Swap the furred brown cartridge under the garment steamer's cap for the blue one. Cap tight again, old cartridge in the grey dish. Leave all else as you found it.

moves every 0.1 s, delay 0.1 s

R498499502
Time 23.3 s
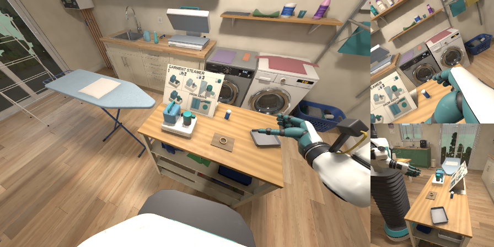C549 R572585321449544574583503555096t515488623i521606624m504606625r487607622l472604602e621552209 E515549

R498496502
R498489502e500488500
R497481502e500482499
R498478502e500479500
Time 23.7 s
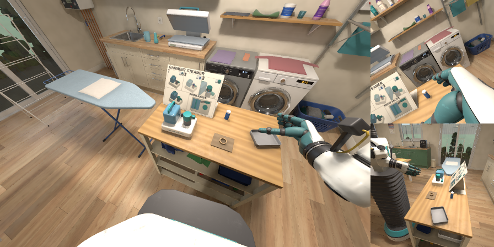C549 R572584321449544574583503555096t515488623i521606624m504606625r487607622l472604602e621552209 E515549

R498485502e500483500
hold
hold
hold
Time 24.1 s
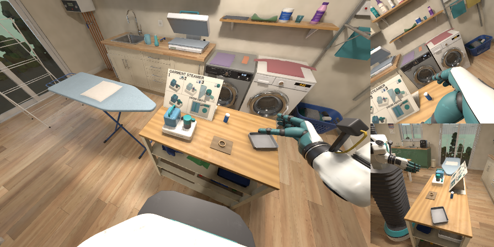C549 R572585321449544574583503555096t515488623i521606624m504606625r487607622l472604602e621553209 E515549

hold
hold
R497498502
Rr500499500
Ri501500500m501500500r500480501l501492504
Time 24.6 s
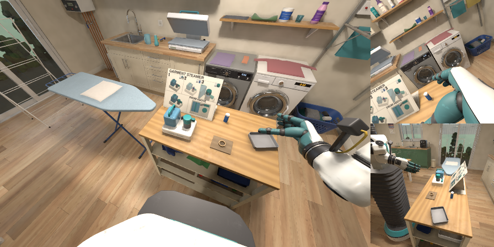C549 R572584321449544574583503555096t515488623i521606624m504606625r487607622l472604602e621553209 E515549

Ri502500500m502500500r501448487l503463506
Ri502500500r502438457l507439486
Rr502461448l506448460
Rr502488463l504476456
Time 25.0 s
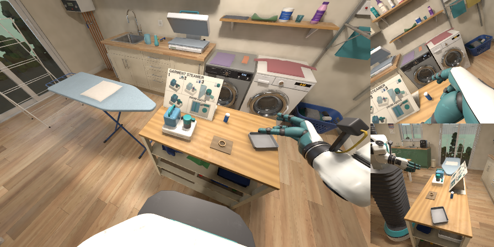C549 R572584321449544574583503555096t515488623i523605624m506606625r489543592l477550599e621553209 E515549

Rr501499488l500497472
Rr500500498l500500492
Rr500500498l501500498
Rl500500498 B499501507
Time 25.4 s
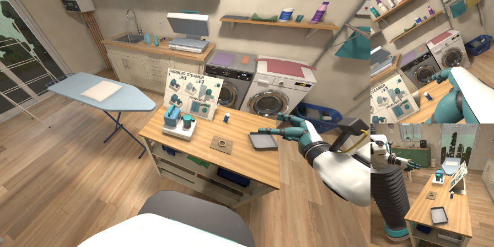C549 R572584321449544574583503555096t515488623i523606624m506606625r490540569l479538562e621553209 E515549

Rr500500498l500501498 B498501518
Rr500500498 B496502531
B495503543
B493505553
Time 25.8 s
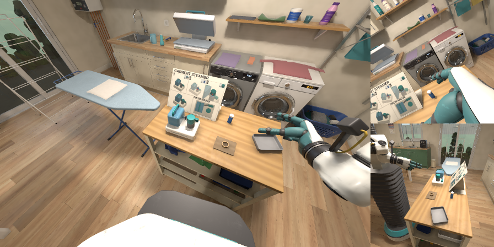C549 R572584321449544574583503555096t515488623i523606624m506606625r490540566l479539560e621553212 E515549

B492505562
B491505569
B491505574
B490506577
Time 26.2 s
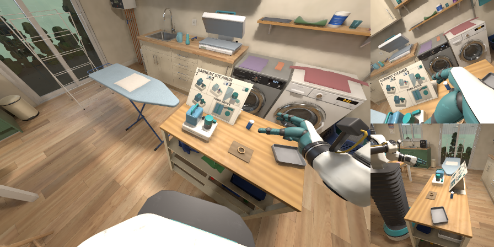C549 R572584321449544574583503555096t515488623i523606624m506606625r490540566l479539560e621553213 E515549

B490506577
B491506574
B492505570
B492504562
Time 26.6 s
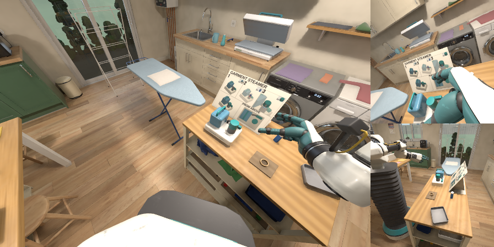C549 R572584321449544574583503555096t515488623i523606624m506606625r490540566l479539560e621553212 E515549

B493504554
B495504543
B496503531
B497501519
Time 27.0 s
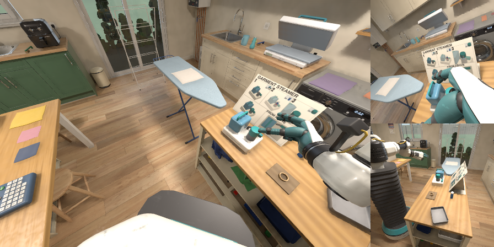C549 R572584321449544574583503555096t515488623i523606624m506606625r490540566l479539560e621553211 E515549

hold
hold
hold
hold
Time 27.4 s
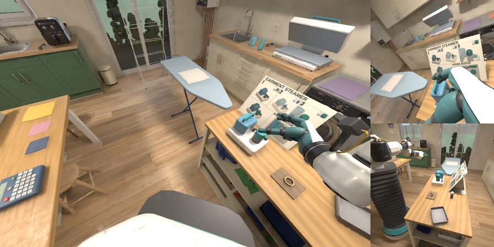C549 R572584322449544574583503555096t515488623i523606624m506606625r490540566l479539560e621553210 E515549

hold
hold
E489500
E464500
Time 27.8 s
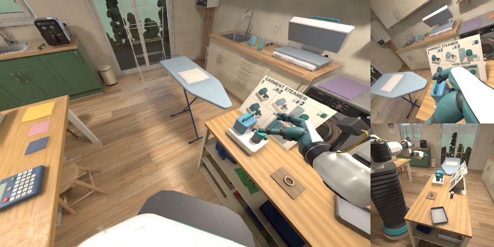C549 R571584322449544574583503556096t515488623i523606624m506606625r490540566l479539560e621553211 E515549

E431500
E399500
E376500
E366500
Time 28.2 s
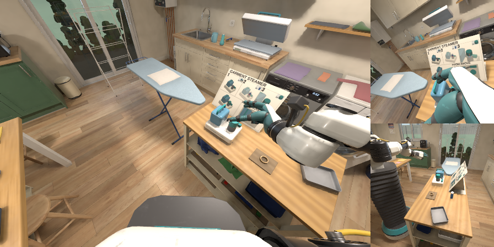C549 R534584343426544550557503582096t515488623i523606624m506606625r490540566l479539560e621553257 E494549

E372500
E393500
E426500
hold
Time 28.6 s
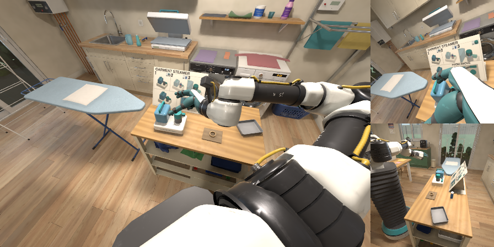C549 R478584349411544509512503599096t515488623i523606624m506606625r490540566l479539560e595553313 E466549

hold
hold
hold
hold
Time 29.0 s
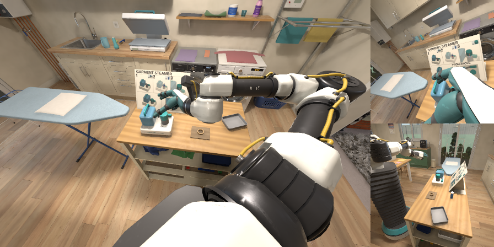C549 R471584347410544504506503600096t515488623i523606624m506606625r490540566l479539560e590553319 E462549

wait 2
R494499507492504505500
R491499516483509512500t500501500i500499500m500499500
R489501524475512519500
R488503527469512523500i500499500
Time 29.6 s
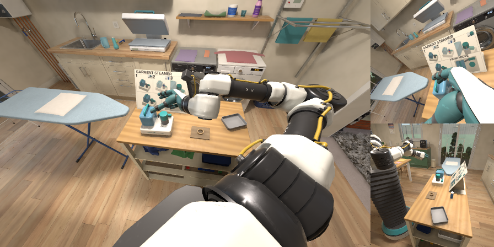C549 R469584354405530506514526596096t515489623i523604624m506606625r490540566l479539560e588569320 E462549

R488504526466511526500t500501500m500499500
R487503523466510528500t500501501i501499501m500498500
R486501520465509529500
R485500519465508532500t500502501i500498501m500498500
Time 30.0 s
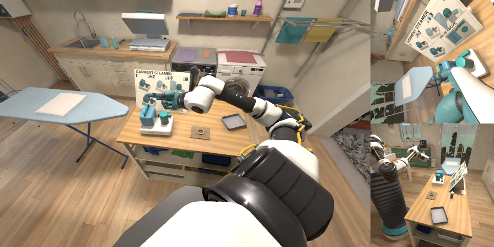C549 R464584364401493515505574567096t515490623i524604625m506604625r490540566l479539560e581590318 E462549

R486498519465507534500
R487497518466506534500t500503501i499500500
R489494518467506535500t500501500i500499500m500499500
R491493519469506535500t500501500i500498500m500498500
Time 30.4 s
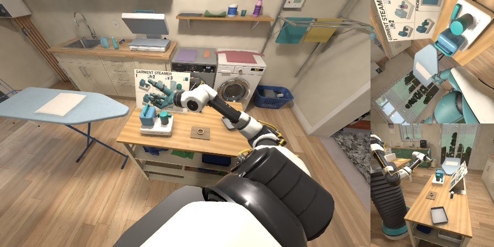C549 R459582373417458537465590526095t515492624i523602625m506603625r490540566l479539560e570607313 E462549

R494492520471506536500t500504501i500499500m500497500l500500499
R497492520472507536500t500501500i500499500l501500500
R501493521473507536500
R504494522474507536500
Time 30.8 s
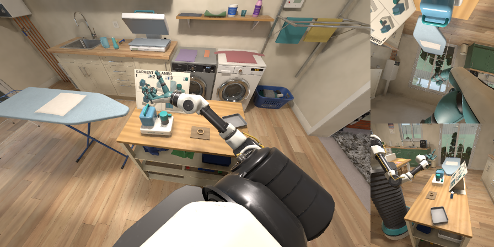C549 R460579384450442565423563497091t515494625i523600626m506600625r490540566l479539560e558619308 E462549

R507497523474508537500t500505501i500498500m500497500l500500499
R509499524474509538500t500502500m500498500l499500500
R510501521478508534500t500505501i500498500m500497500
R510502517482508529500t500498500i500501500m501500500
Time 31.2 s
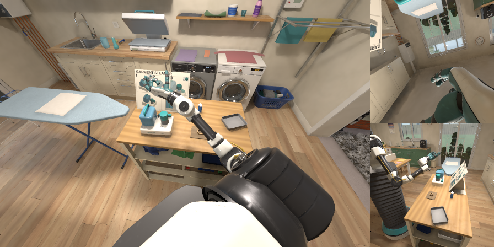C549 R466579396489454588401512493085t515497625i523598626m506597625r490540566l478539559e544627303 E462549

R510504515483508527500t500499500i500501500m501500500l501500500e471511488
R513508517480510532500t500503500i500498500m500498500l501500499e470508489
R515513519476512537500t500502499m500499500l501500500
R515517517475514539500t500506501i500496501m500495500l500500499
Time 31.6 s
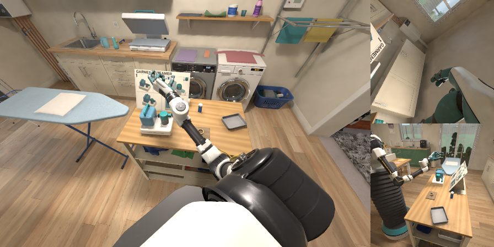C549 R473585405517485597407465511082t515499625i523596626m506596625r490540566l479539559e531630298 E462549

R514521514476514539500t500500499i501498500m500499500l500500501
R511524510477515537500t500504500i500498500m500497500l500500499
R508525506477516536500t500499499i500499499m500499500l500500501
R503529501476517536500t500503500m500497500l501500500
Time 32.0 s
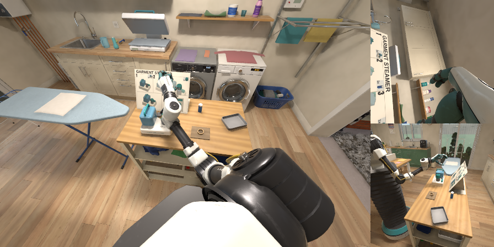C549 R479598410532533589444431546076t515502625i523594626m506593625r490540566l479539559e517631296 E462549

R499531497475518537500t500509501i500496501m500494500r500500497l500500498
R493530492475518535500t500501500i500499500m500499500r500501500l501500500
R488528488475518533500t500497500i500501500m499500500r500500501l500500501
R482526483474519531500t500500499i500500499m500499500r500500501l500500501
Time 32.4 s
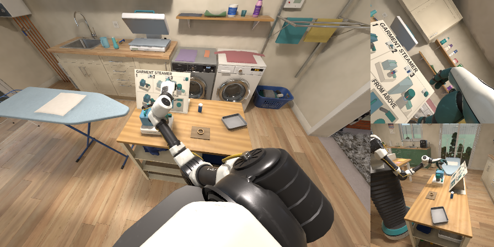C549 R476614406522577561497439579072t515504625i523592626m506590625r490540565l479539559e503627296 E462549

R479524479473519530500t500500499i500497499m500499500r500500501
R479519478475517525500t500506500i500497500m500496500r500500499
R482514479479515519500t499500500i500499500m500499500r500500501
R487509482484513514500i500499500
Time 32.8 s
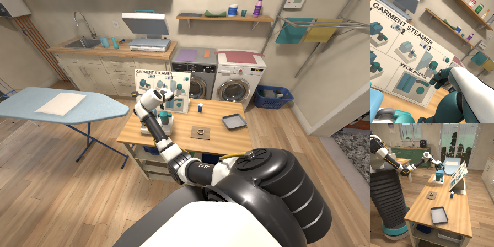C549 R467625397499596527536475590066t515507625i523590625m506587625r490540566l479539559e492621299 E462549

R491506486488510510500t500498500m500501500
R495502492493505505500m500501500
R498499497497502501500
hold
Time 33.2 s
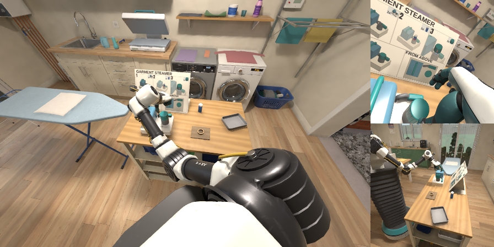C549 R464627393492598516546490588068t515506625i523589625m506588625r490540567l479539559e490619300 E462549

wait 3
R500497498
R500496497
hold
hold
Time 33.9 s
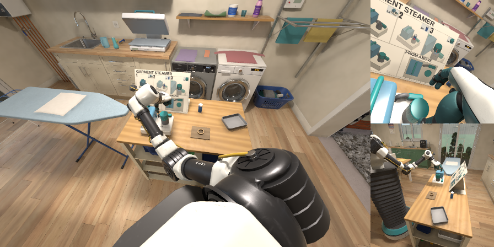C549 R464626393492598516546490588068t515505625i523589625m506588625r490540567l479539559e489618300 E462549

hold
R500503500497512500500
R500509501494526500500
R499511502493534499500
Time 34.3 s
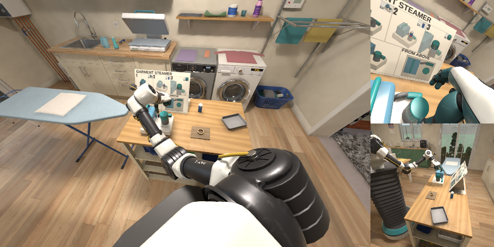C549 R464629393494599512562494579068t515505625i523589625m506588625r490540567l479539559e487615303 E462549

R498513501492536499500
R499513501492534499500
R501514501493529499500i500499500r500500499
R502516500496520499500t500504500i500496500m500497500
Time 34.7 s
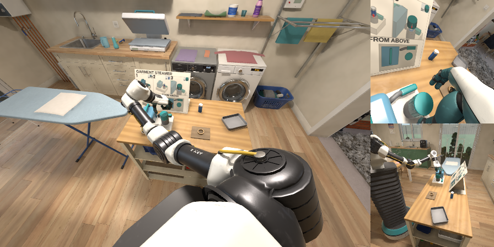C549 R464635394500600502591499541068t515505625i523588625m506588625r490540566l479539559e481601314 E462549

R501518499498512500500t500502500i500498500m500498500
R500519498t500505500i500497500m500497500
R499517498i500494500m500495500
R500511498499500500500
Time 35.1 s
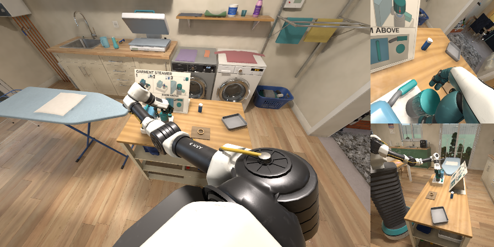C549 R464644394500600501595500531059t515510625i523584625m506584625r490540566l479539559e480598316 E462549

Rt500504500i500495500m500495500
Ri500495500m500495500
R500498498t500504500i500495500m500495500
Rt500504500i500495500m500495500
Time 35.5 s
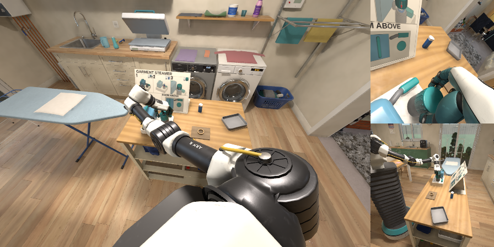C549 R464645394500600500595500530049t515514625i523577625m506578625r490540566l479539559e480597316 E462549

Rt500504500i500501500m500498500
Rt500501500i501500500m500499500
Rt501516497i500492499m500493498r500501499l500500499
Rt502531492i499484497m500485495r500500497l500500497
Rt503540487i498480495m500479493l501500497
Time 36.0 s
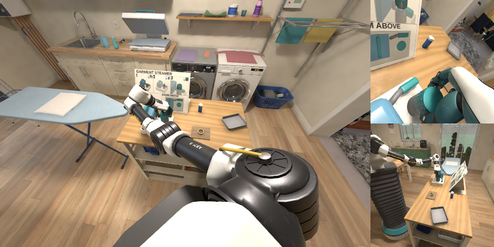C549 R464645394500600500595500531043t516517624i524575625m506577625r490540564l479539558e480597316 E462549

Rr500500497
Rt503540486i497478495m499478493r500500497l501501498
Rl500500498
Rr500500497l500500498
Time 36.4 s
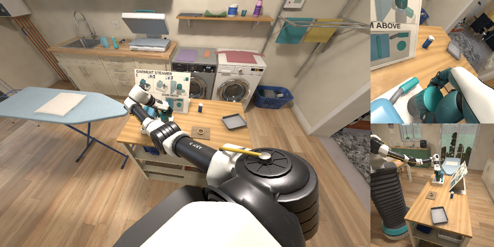C549 R464645394500600500595500531042t516518624i524574625m506576625r491540561l479540555e480597316 E462549

R500498498501497500500l500500498
R500498498501484500500r500501497l500501498
R500498498500470500500
R499498498500462500500
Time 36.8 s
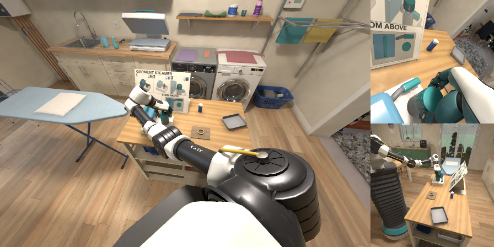C549 R464645394500600500586500550042t520518625i523575625m505575625r491541558l479540552e483605312 E462549

R499498499500454500500t497540485r499501499l500501499
R499499498500447500500
R499498498501444500500
R500499497501444500500t499540486r500501499l500501499
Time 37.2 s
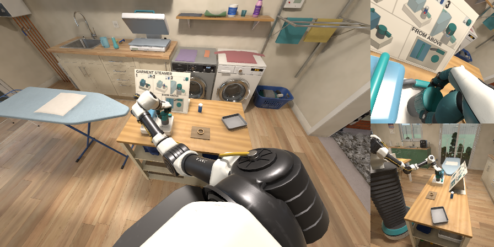C549 R464645394500600500531500595042t517518624i524574626m505575625r490541557l478541552e493619302 E462549

R500499497500444500500
R501499498500445500500
R501499498500445500500
R501499498499445500500
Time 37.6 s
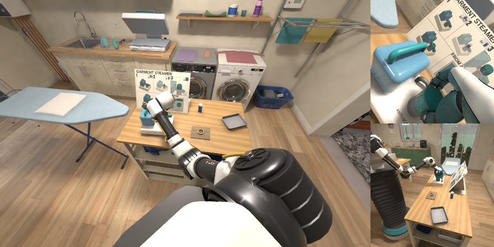C549 R464645393500600501452499588042t515518624i524574626m505575625r490542556l478542551e508624305 E462549

R501499498499444500500
R502499499499445500500
R502499499499444500500
R501499499499446500500
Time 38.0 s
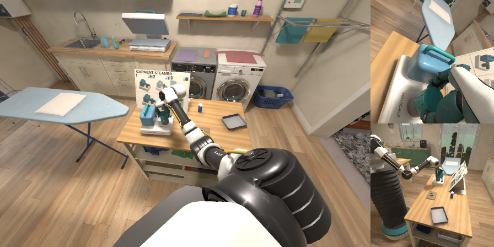C549 R463644393501600501403500525042t515518624i524574625m505575625r490542556l478542551e517616319 E462549

R501499499499452500500
R501499500499458500500
R501499500499466500500t500528493i499486497m500486496r500501500
R501499499499479499500t499507499i500497499m500496499r500501500
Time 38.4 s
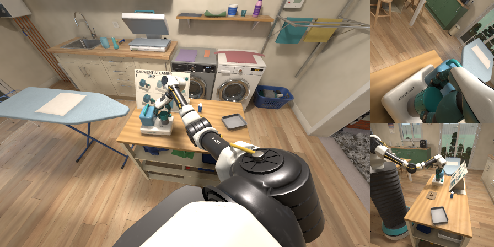C549 R464644393499600501407500463042t516517624i524574626m506575625r490542556l478542551e509601330 E462549

R500499499499490499500t499498500i500501500m500501500r500499500
R501499499499495499500t499497500i499504500m500503500r500499500
R501499499500502499500t499493499i499506500m500506500r500499501l500500501
R501498498500516499500t499492500i499509500m500510500r500499504l500498504
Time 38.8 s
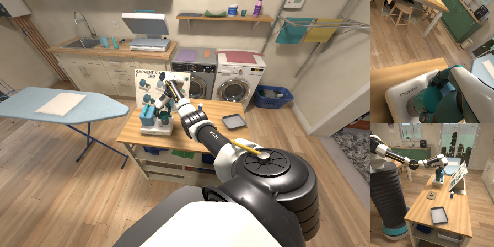C549 R464645393500600501410500456051t515513624i524578625m506579625r490542556l478542551e507598331 E462549

R500498497500528500500t500496500i500506500m500505500l500499503
R501498497500535501500t500500501i500502500m501501500r500499507l501498505
R500498497500542500500t500502500i500499500l500500503
R499498498500549500500t500502500r500500504l500500503
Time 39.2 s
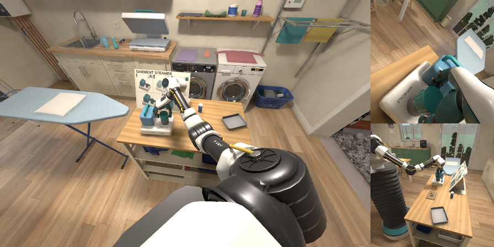C549 R464644393501600500400501504060t515509625i524584625m506584625r490540564l478540556e516612322 E462549

R498498498500553500500m500499500r500500502l500500502
R498499499500555500500l501499503
R498499499500556500500l501499502
R499498499501556500500
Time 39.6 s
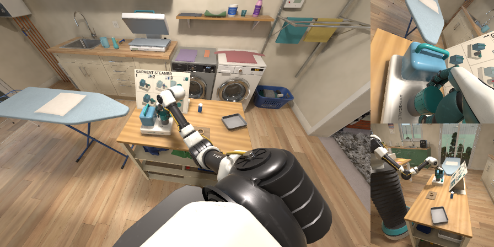C549 R464645393500600499433500575058t515510624i524583626m506583626r490540566l479539559e512623309 E462549

R499498499501556499500
R499499499500556499500
R499499500500556499500
R499499500500555499500
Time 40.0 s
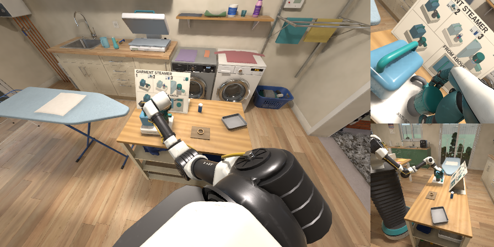C549 R464645394499600500510500600058t515510624i524583626m506583626r490540566l479539560e497622302 E462549

R499498499500556499500
R500498499500555498500
R500497499500550498500
R500497499500544499500
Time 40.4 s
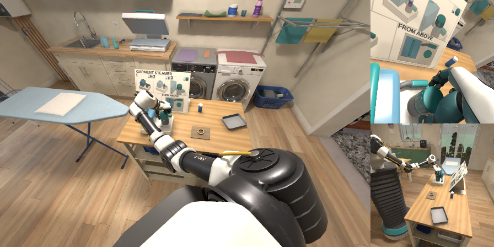C549 R464645394500600501577500563058t515510624i524583626m506583626r490540566l479539560e485609309 E462549

R500497498500537500500t500505500i500495500m500495500
R501497498499524500500
R501497498499510500500t500505500i500495500m500495500
R500498498500503499500t500504500i500495500m500495500
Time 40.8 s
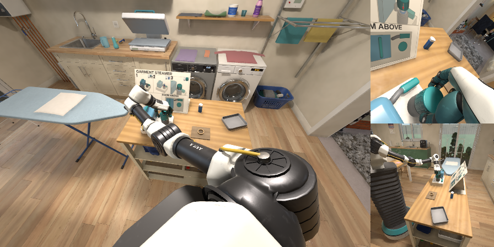C549 R464645394500600500595500531049t515515625i524578626m506578626r490540566l479539560e481598316 E462549

R500498498t500499500i500495500m500494500
Rt499500500i500499500m500499500
Rt501517497i499493498m500492497r500500499l500500499
R499498498500496501500t502533492i499486497m499486495r500500497l500500497
